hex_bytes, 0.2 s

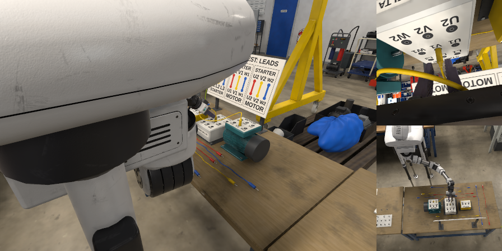R 125 481 1023, 67 67 33, -46 2 89, 21. Base. Camera 610, 0 47 88, 100 1 0

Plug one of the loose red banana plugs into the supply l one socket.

7AB7F8620800800800CFA800800800
